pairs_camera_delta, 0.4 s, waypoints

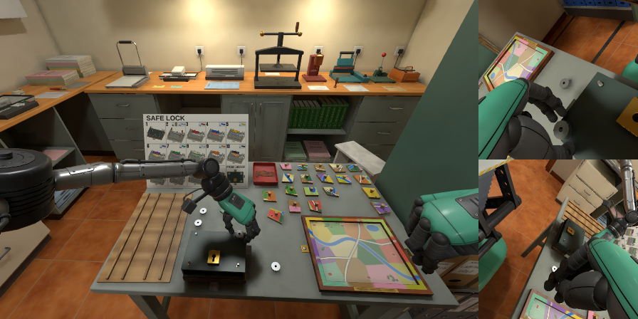R 290 158 312, 1 80 60, -100 -4 7, 0, tips 15 59 118, 24 48 125, 5 40 120, -10 42 60, -21 41 54. L 0 214 581, 0 80 60, -91 -25 33, 34, tips 15 -22 124, 24 -72 126, 6 -72 125, -10 -40 66, -21 -39 59. Base. Head 6 34. Camera 1397, -1 -80 -60

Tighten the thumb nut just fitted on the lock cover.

R: position x=+0 y=+0 z=+0 thumb thumb_x=+1 thumb_y=-4 thumb_z=+2 index index_x=-2 index_y=-4 index_z=-2 middle middle_x=+1 middle_y=+5 middle_z=+3 ring ring_x=+0 ring_y=+0 ring_z=+0 little little_x=+0 little_y=+0 little_z=+0 | L: position x=+0 y=-1 z=-1 rotation rx=-0.1 ry=-27.0 rz=-20.7 grip=+1 thumb thumb_x=+0 thumb_y=+0 thumb_z=+0 index index_x=+0 index_y=+0 index_z=+0 middle middle_x=+0 middle_y=+0 middle_z=+0 ring ring_x=+0 ring_y=+0 ring_z=+0 little little_x=+0 little_y=+0 little_z=+0 | base forward=+0 left=+0 turn_left=+0.0
